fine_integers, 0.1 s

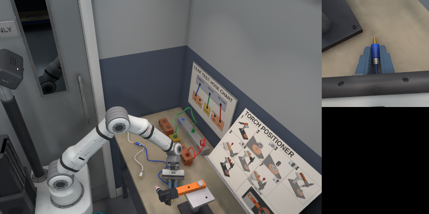R 566 -174 857, -23 -71 -67, -95 31 0, 14. Camera 261 -825 1975, 25 74 -62, 95 -30 4
56637,-17372,85654,14007,-19304,6233,1417

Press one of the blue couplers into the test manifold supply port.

56414,-16368,86870,14618,-18836,6582,0
